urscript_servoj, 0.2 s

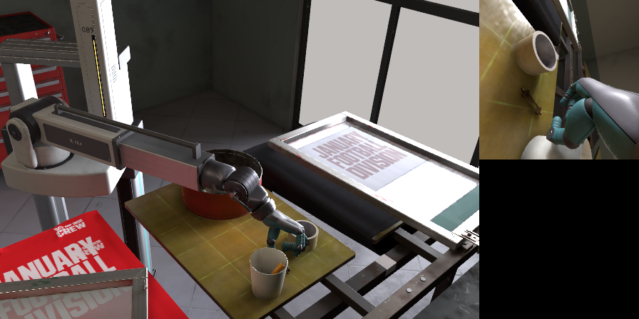R joints -67 92 235 5 -45 -50, 386 789 50, 48 13 -87, -25 97 1, 10, tips 17 27 104, 17 68 105, 6 36 87, -8 32 78, -18 32 70. Torso joints 674. Camera 1261 740 896, -84 -8 -54, -11 99 2
servoj([-1.1649, 1.6029, 0.235, 0.0817, -0.7936, -0.8697])
rq_move(228)
set_thumb([0.017, 0.027, 0.104])
set_index([0.017, 0.068, 0.105])
set_middle([0.006, 0.036, 0.087])
set_ring([-0.008, 0.032, 0.078])
set_little([-0.018, 0.032, 0.070])
set_torso([0.674])

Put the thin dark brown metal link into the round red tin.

servoj([-1.1646, 1.6011, 0.235, 0.0831, -0.7903, -0.8732])
set_little([-0.018, 0.033, 0.071])
